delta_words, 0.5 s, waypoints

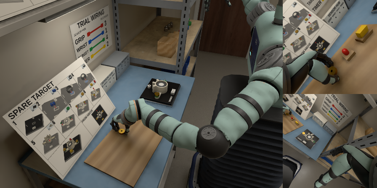R 350 278 1017, 30 94 -17, -81 34 48, 81, tips 13 -10 103, 18 89 104, 3 90 105. L -90 691 641, 0 100 0, 85 0 -53, 35, tips 13 -15 105, 20 -63 105, 5 -63 106. Base. Camera 712, 0 61 79, 100 0 0

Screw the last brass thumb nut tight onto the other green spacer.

R right 0t500500500i500500500m500500500 L up 2 near 1 close 30t501481497i499512499m500513498 B500500500
